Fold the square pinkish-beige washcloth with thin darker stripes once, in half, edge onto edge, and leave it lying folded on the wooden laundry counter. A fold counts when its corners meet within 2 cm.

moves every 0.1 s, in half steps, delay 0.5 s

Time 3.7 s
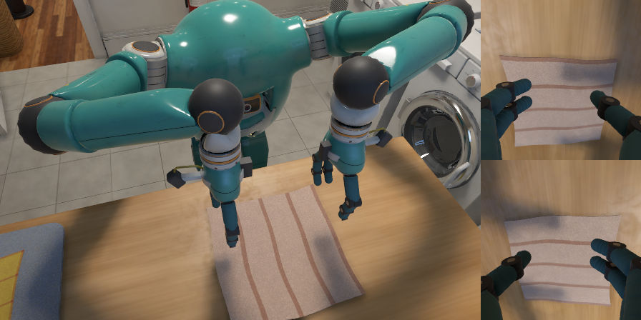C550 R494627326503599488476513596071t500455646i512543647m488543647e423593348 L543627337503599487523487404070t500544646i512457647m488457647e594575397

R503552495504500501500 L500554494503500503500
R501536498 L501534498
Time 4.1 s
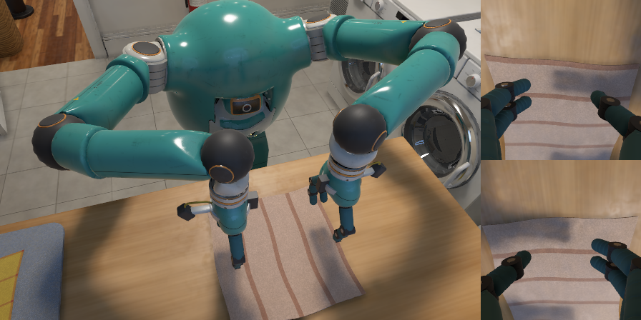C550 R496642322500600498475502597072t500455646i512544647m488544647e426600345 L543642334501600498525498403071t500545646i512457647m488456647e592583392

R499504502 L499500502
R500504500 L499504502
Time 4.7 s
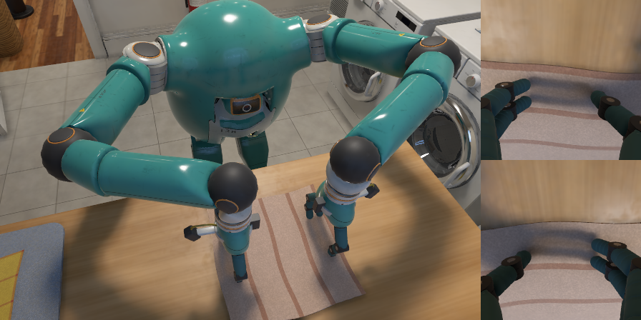C550 R497653321500600501475499597072t500455646i512544647m488544647e427606344 L543652332500600501526501403071t500545646i512456647m488456647e591590388

Rt500499500
hold
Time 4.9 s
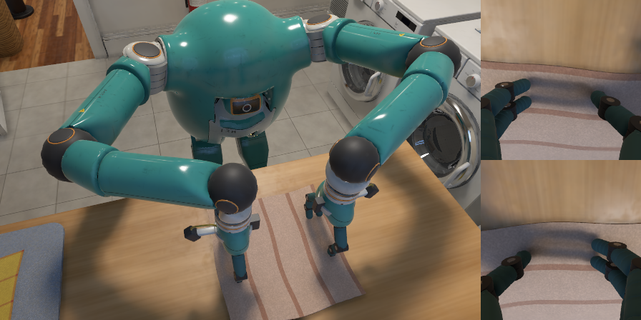C550 R497653321500600501475499597072t500455646i512544647m488544647e427607344 L543653333500600501526501403071t500545646i512456647m488456647e592590388

R500504500 L500500500
L500502500
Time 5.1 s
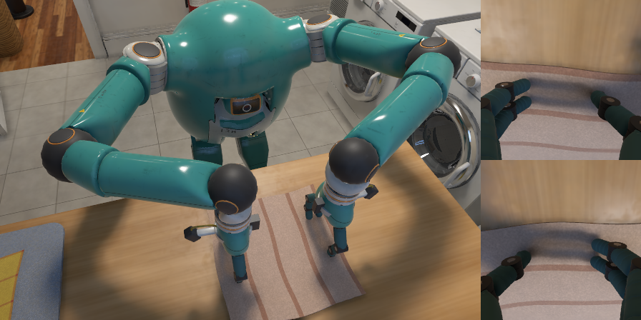C550 R497654321500600501475499597072t500455646i512544647m488544647e427607344 L542653333500600501526501403071t500545646i512456647m488456647e592590388

R500504500 L500506500
Rt500500499 L500508500
R500506500 L500506500
L500506500
Rt500505500i500495500m500495500 Lt500496500i500505500m500505500
hold
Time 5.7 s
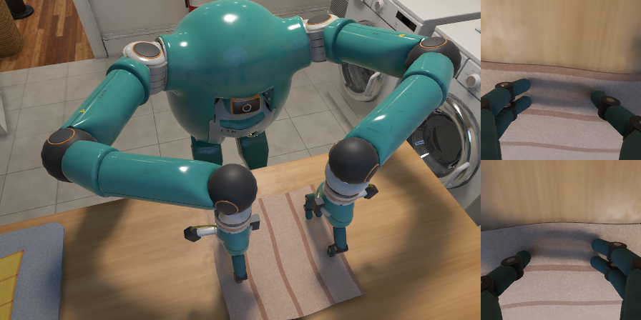C550 R497654321500600501475499597072t500455646i512544647m488544647e427607344 L542653333500600501526501403071t500545646i512456647m488456647e592590388

Rt500506501
Rt500505500i500495500m500495500 L501506498t500495500i500505500m500505500
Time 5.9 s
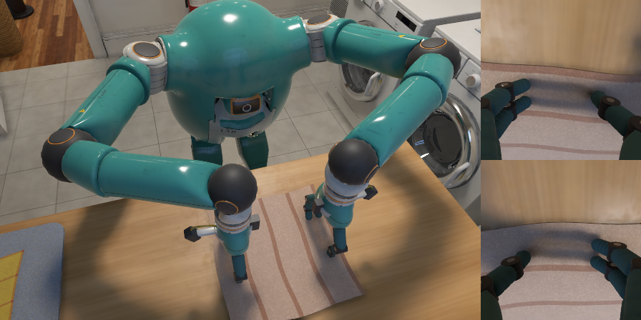C550 R497654321500600501475499597072t500455646i512544647m488544647e427607344 L542654333500600500526501403071t500545646i512456647m488456647e592590388

Rt500505500i500495500m500495500 Li500505500m500505500
Rt500505500i500495500m500495500 Lt500495500i500505500m500505500
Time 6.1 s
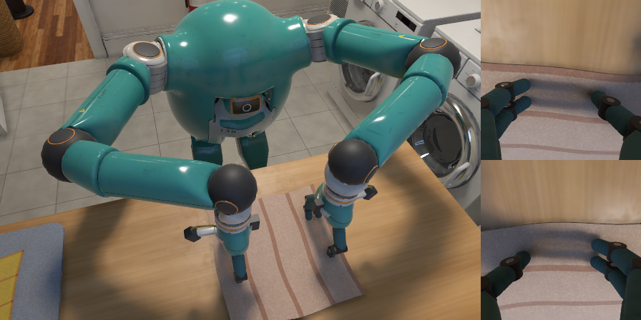C550 R497654321500600501475499597072t500455645i512544647m488544647e427607344 L542654333500600500526500403072t500545646i512456647m488456647e592590388

Rt500505500i500495500m500495500 Lt500495500i500505500m500505500
Rt500505500i500495500m500495500 Lt500495500i500505500m500505500
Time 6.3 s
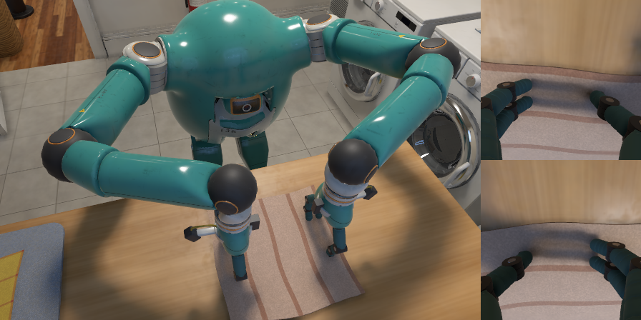C550 R497654321500600501475499597067t500458645i512542647m488542647e427607344 L542654333500600500526500403067t500543646i512459647m488459647e592590388

Rt500505500i500495500m500495500 Lt500495500i500505500m500505500
Rt500505500i500495500m500495500 Lt500495500i500505500m500505500
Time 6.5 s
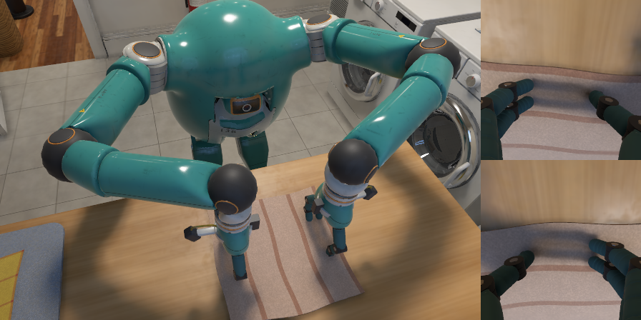C550 R497654321500600501475499597064t500460645i512540647m488541646e427607344 L542654333500600500526500403065t500542646i512461647m488460646e592591388

Rt500505500i500495500m500495500 Lt500495500i500505500m500505500
Rt500505500i500495500m500495500 Lt500495500i500505500m500505500
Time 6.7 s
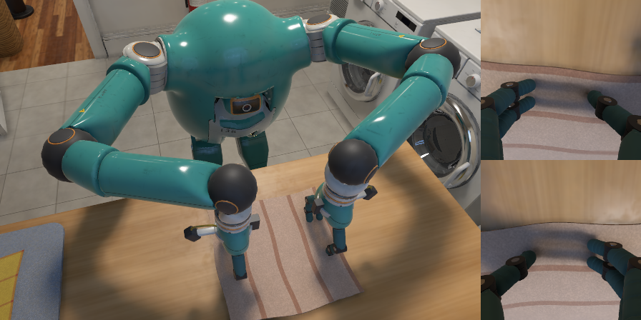C550 R497654321500600501475499597060t500462645i512539647m488539646e427607344 L542654333500600500526500403061t500540646i512463647m488462646e592591388

Rt500505500i500495500m500495500 Lt500495500i500505500m500505500
Rt500505500i500495500m500495500 Lt500494500i500505500m500505500
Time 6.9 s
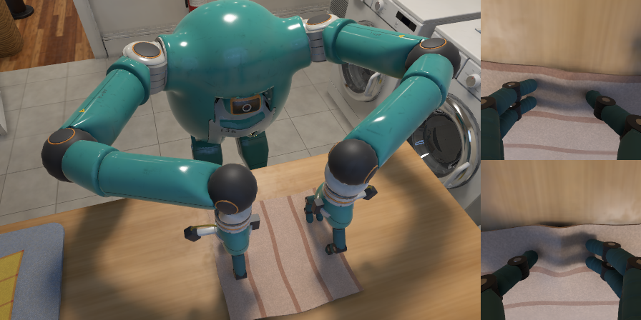C550 R497654321500600501475499597057t500464645i512537647m488538646e427607344 L542654333500600500526500403058t500539646i512464647m488463646e592591388

Rt500505500i500495500m500495500 Lt500494500i500505500m500505500
Rt500505500i500495500m500495500 Lt500494500i500505500m500505500
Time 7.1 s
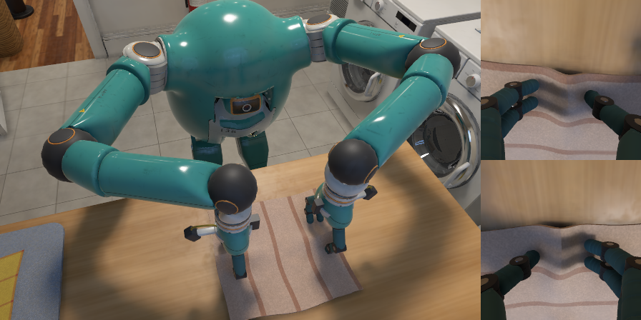C550 R497654321500600501475499597053t500466645i512535647m488536646e427607344 L542654333500600500526500403054t500537646i512466647m488465646e592591388

Rt500505500i500495500m500495500 Lt500494499i500505500m500505500
Rt500505500i500495500m500495500 Lt500494499i500505500m500505500
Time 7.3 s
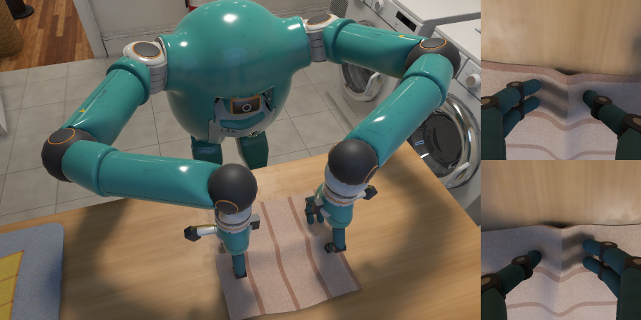C550 R497654321500600501475499597048t500469645i512533647m488534646e427607344 L542654333500600500526500403049t500534646i512469647m488467646e592591388

Rt500505500i500495500m500495500 Lt500494500i500506500m500505500
Rt500505500i500495500m500495500 Lt500495500m500505500
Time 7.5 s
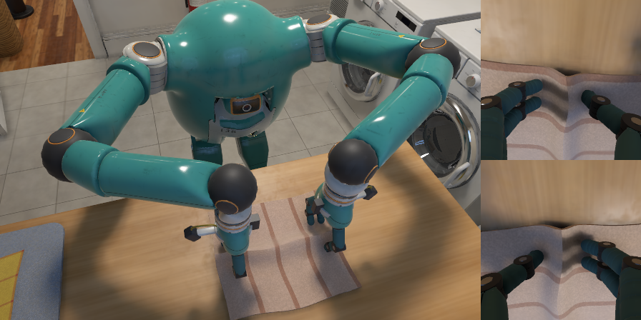C550 R497654321500600501475499597043t500471646i512531647m488532646e427607344 L542654333500600500526500403044t500532646i512471647m488469646e592591388

Rt500505500i500495500m500495500 Lt500495500i500506500
Rt500505500i500495500m500495500 Lt500495500i500506500m500504500
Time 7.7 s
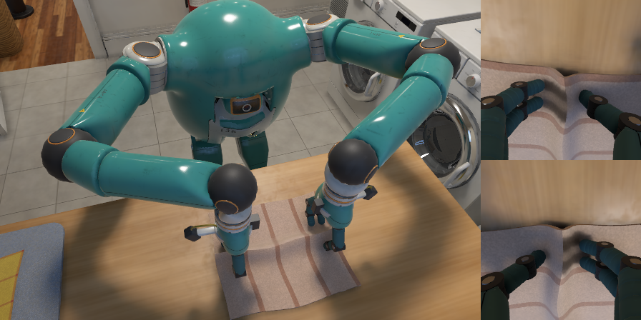C550 R497654321500600501475499597039t500474646i512529647m488530646e427607344 L542654333500600500526500403039t500529646i512473647m488472646e592591388

Rt500505500i500495500 Lt500495500i500506500m500504500
Rt500505500i500495500m500495500 Lt500495500i500506500m500504500
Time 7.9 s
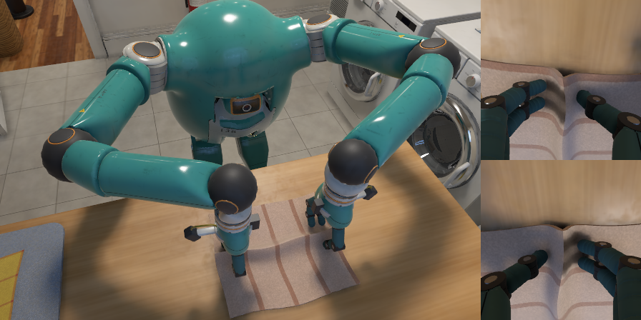C550 R497654321500600501475499597034t500476646i512527647m488528646e427607344 L542654333500600500526500403034t500526645i512476647m488474646e592591388

Rt500505500i500495500 Lt500495500i500506500m500504501
Rt500505500i500495500m500496500 Lt500495500i500506500m500504501
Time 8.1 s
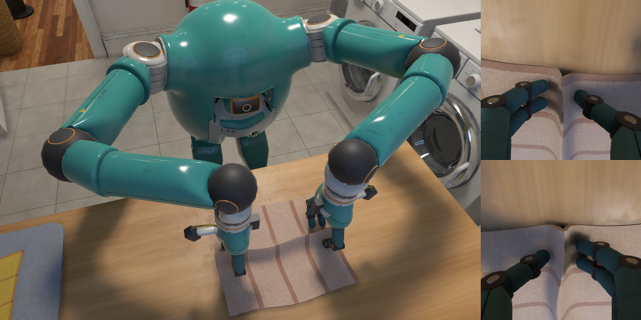C550 R497654321500600501475499597029t500479646i512525647m488525646e427607344 L542654333500600500526500403029t500523646i512478647m488476646e592591388

Rt500505500i500495500m500496500 Lt500495500i500506499m500504500
Rt500506500i500494500m500496500 Lt500494500i500507500m500506500
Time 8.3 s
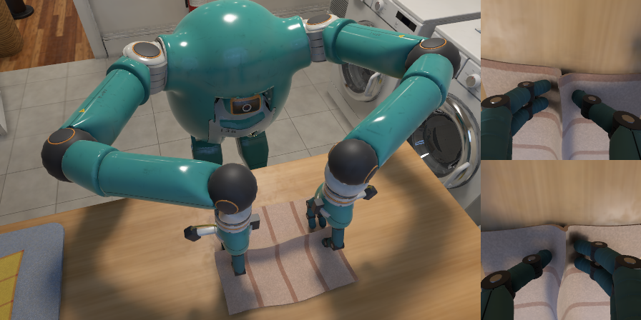C550 R497654321500600501475499597025t500481646i512523647m488523646e427607344 L542654333500600500526500403024t500521646i512481647m488478646e592591388

Rt500506500i500494500m500496501 Lt500494500m500506500
Rt500506500i500494500m500496501 Lt500494499i500506499
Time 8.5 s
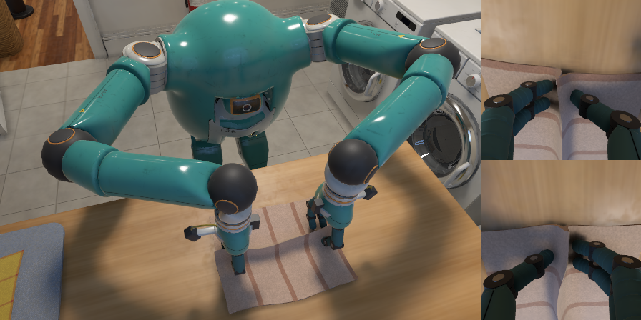C550 R497654321500600501475499597020t500484646i512520647m488521646e427607344 L542654333500600500526500403019t500518646i512483647m488481646e592591388

Rt500506499i500494499m500495500 Lt500498499i500508499m500506500
Rt500507499i500493499m500493499 Li500508499m500506500
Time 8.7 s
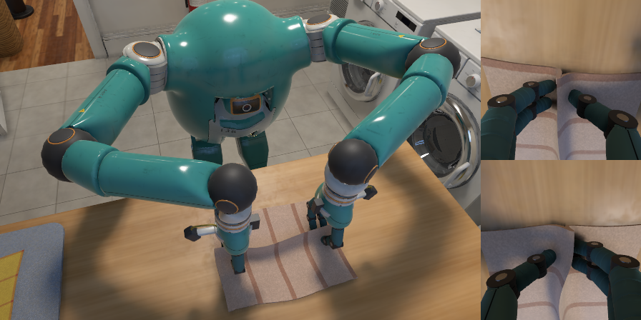C550 R497654321500600501475499597015t500486646i512518647m488519646e427607344 L542654333500600500526501403015t500516646i512486647m488482647e592590388

Rt500503499i500493499m500493499 L500506500i500503499m500507499
Rm500498499 Lm500507499
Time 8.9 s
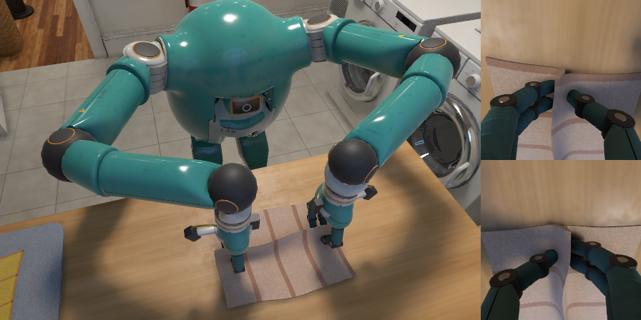C550 R497654321500600501475499597012t500488646i512517647m488518646e427607344 L542654333500600500526500403012t500515646i512488647m488484647e592590388

Rt500508497i500494498m500494498 Lm500508499
Rt500514494i500491496m500491496
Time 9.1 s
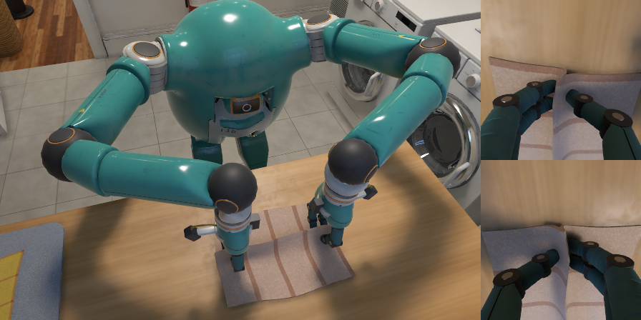C550 R497654321500600501475499597008t500491647i512514647m488517647e427607344 L542654333500600500526500403008t500513647i512489648m488487647e592590388

R499506498t500518491i500488494m500487495 Lt500493498i500506498m500505498
Rt500517492i500488495m500489496 Lt500488495i500510496m500509495
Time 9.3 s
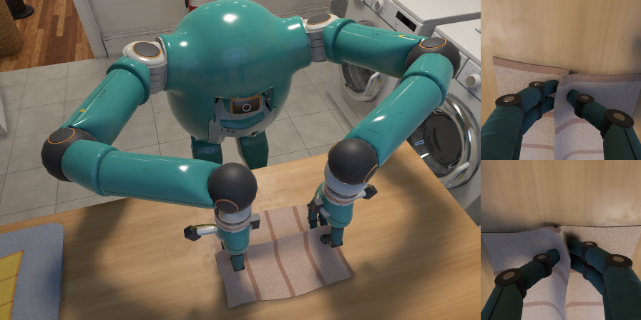C550 R497654321500600501475499597006t500491647i512513647m488516647e427607344 L542654333500600500526501403008t500514646i512491648m488489648e592590388

L502506499t500484493i500513495m500512494
hold
R500506500
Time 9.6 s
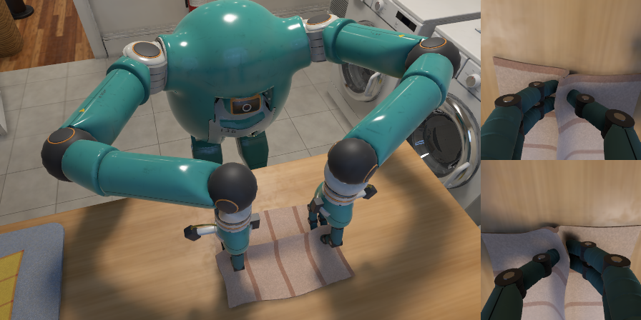C550 R497654321500600501475499597006t500491647i512513648m488515647e427607344 L542654333500600500526501403007t500515646i512491648m488491648e592590388

hold
L500506500
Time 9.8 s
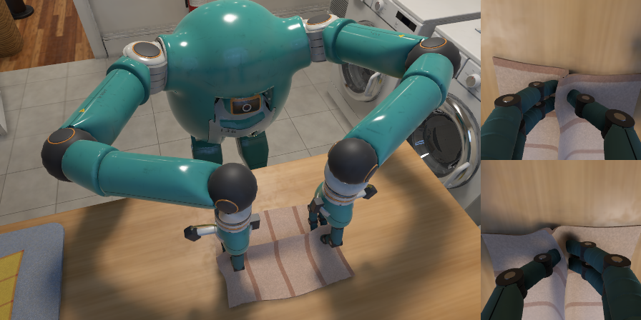C550 R497654321500600500475500597003t500492647i512512647m488513646e427607344 L542654333499600500526501403007t500515646i512491648m488491648e592590388

hold
hold
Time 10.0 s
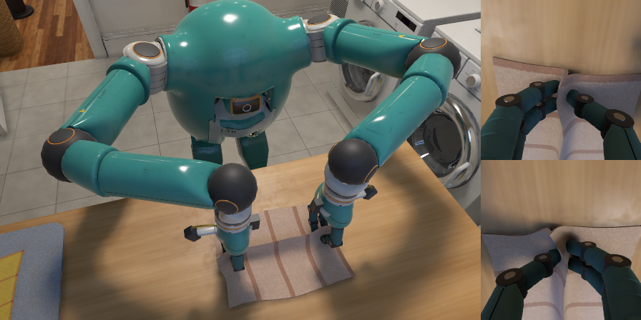C550 R497654321500600500475500597003t500493646i512512647m488513646e427607344 L542654333499600500526500403003t500513646i512493647m488494646e592590388

R500490500498500499500 L502490501500500500500
R500470500496500499500 L502470501496500499500
R498444499492500498500 L500444500492500498500
R498426501488498497500 L500426500488500497500
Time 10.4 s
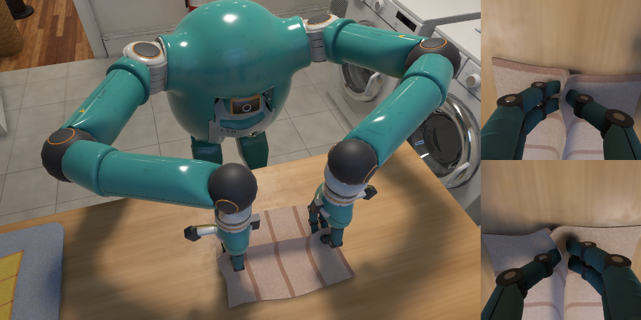C550 R497654321500600500475500597003t500493646i512512647m488513646e427607344 L542654333500600500526500403002t500513646i512494646m488494646e592590388

R499420502486498496500 L500418500486500496500
R500422500488500497500 L501424502489500495500
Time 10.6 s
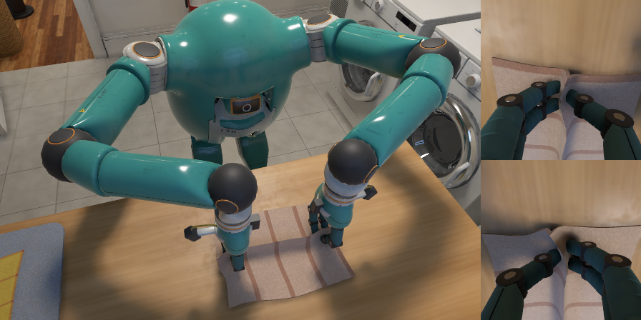C550 R497654321500600500475500597003t500493646i512512647m488513646e427607344 L542654333500600500526500403002t500513646i512494646m488494646e592590388

R501438498492500498500 L500440500492500498500
R500456500494500498500e500470508 L501458498494500498500
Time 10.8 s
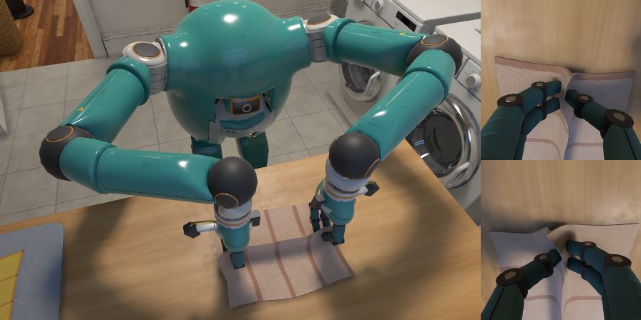C550 R497651321500600499475501597002t500493646i512512647m488513646e427606344 L542651333500600499526499403002t500513646i512494646m488494646e592589389

R500480500496500499500e496478507 L500480500
R500494500 L500494500
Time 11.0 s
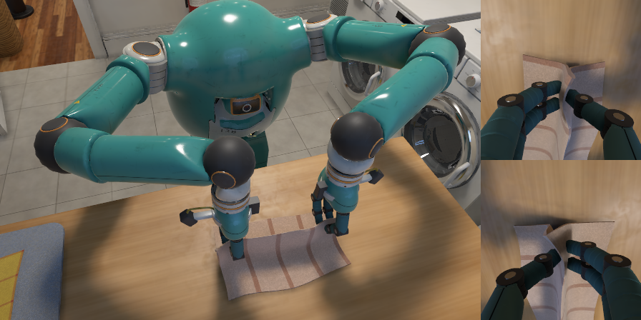C550 R497641321502600493474507596002t500493646i512512647m488513646e426602345 L542641332501600493525493404002t500513646i512494646m488494646e592585391

hold
hold
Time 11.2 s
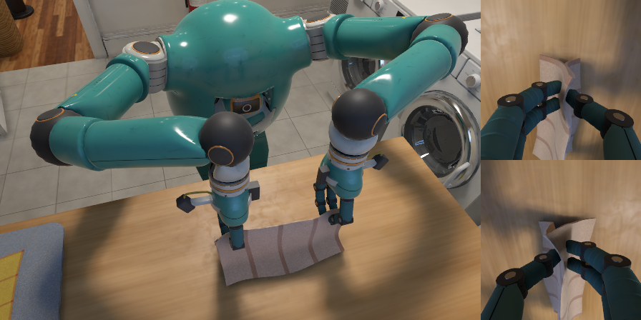C550 R497632321503599489474511596002t500493647i512512647m488513646e426598346 L542633333503599489525489404002t500513646i512495646m488494646e592581393

hold
hold
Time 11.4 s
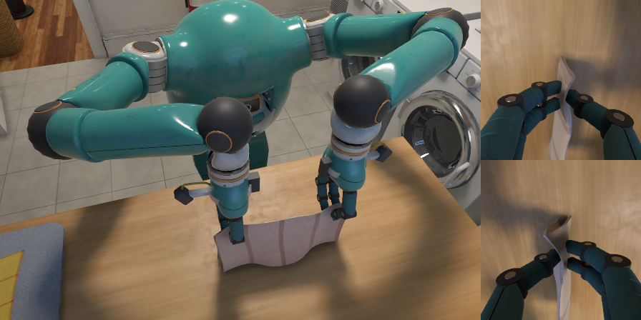C550 R497628321504599487474513596002t500493647i512512647m488513646e426594347 L542629332503599487525487404001t500513646i512495646m488494646e592579394

hold
hold
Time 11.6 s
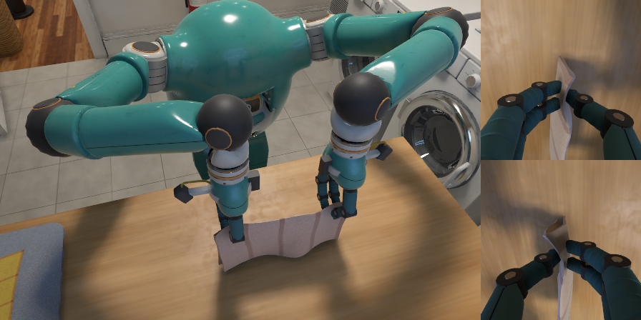C550 R497628321504599487474514596002t500493647i512512647m488513646e426593347 L542629332503599487525487404001t500513646i512495646m488494646e591579394

hold
hold
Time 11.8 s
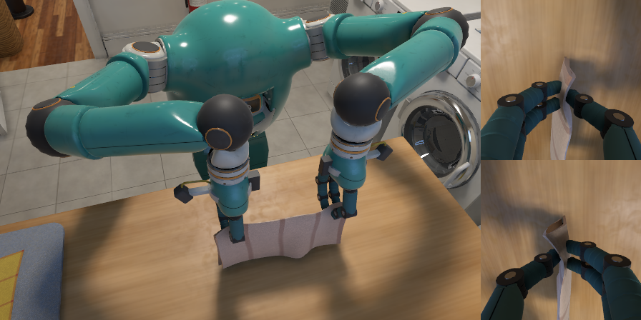C550 R497628321504599487474514596002t500493647i512512647m488513646e426593347 L542629332503599487525487404001t500513646i512495646m488494646e591578394

hold
hold
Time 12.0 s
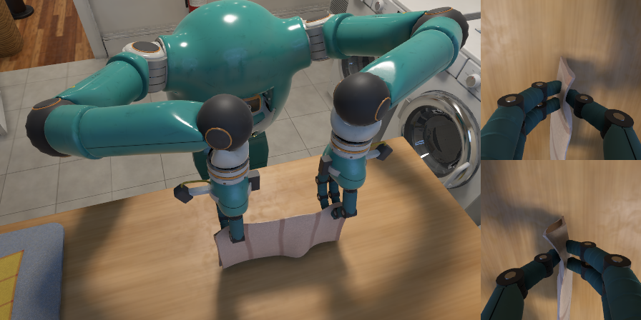C550 R497628321504599487474514596002t500493647i512512647m488513646e426593347 L542629332503599487525487404001t500513646i512495646m488494646e591578394

hold
hold
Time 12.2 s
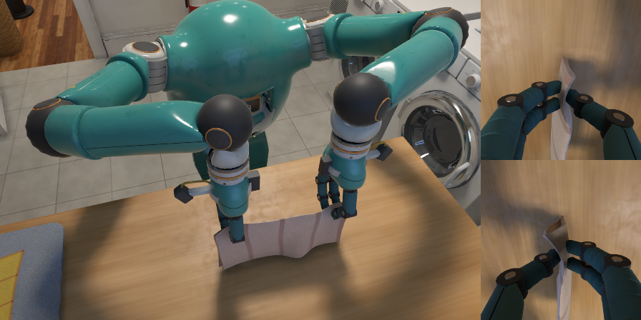C550 R497628321504599487474513596002t500493647i512512647m488513646e426593347 L542629332503599487525487404001t500513646i512495646m488494646e591578394

hold
hold
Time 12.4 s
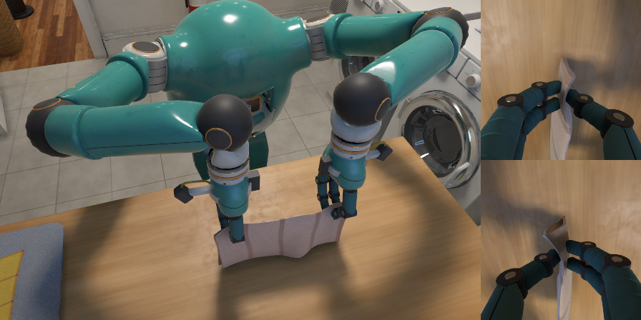C550 R497628321504599487474513596002t500493647i512512647m488513646e426593347 L542629332503599487525487404001t500513646i512495646m488494646e591579394

hold
hold
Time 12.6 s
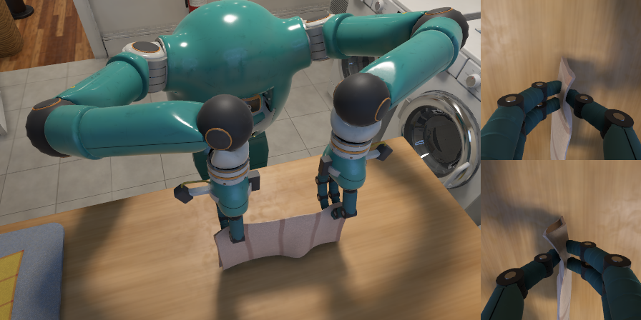C550 R497628321504599487474513596002t500493647i512512647m488513646e426593347 L542629332503599488525487404001t500513646i512495646m488494646e591579394

hold
hold
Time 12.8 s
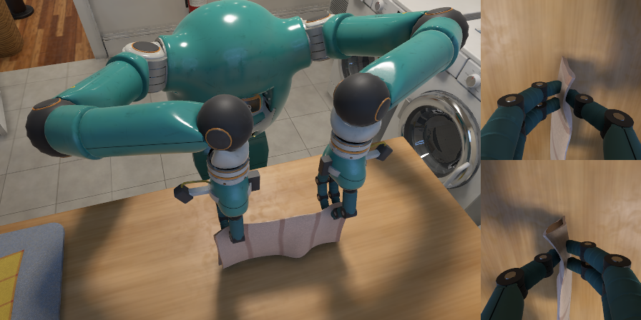C550 R497628321504599487474513596002t500493647i512512647m488513646e426593347 L542629332503599488525487404001t500513646i512495646m488494646e591579394

hold
hold
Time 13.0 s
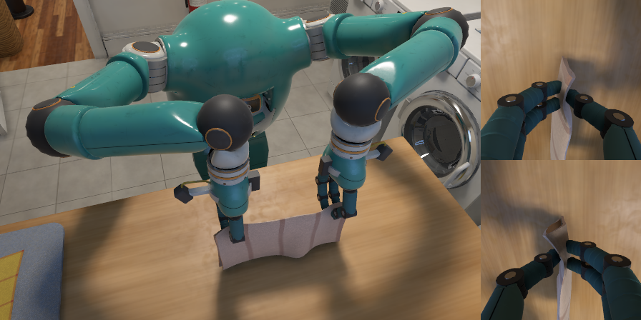C550 R497628321504599487474513596002t500493647i512512647m488513646e426593347 L542629332503599488525487404001t500513646i512495646m488494646e591579394

R499500502 L499500502498500499500
R496504514494500498500 L496502514494500498500
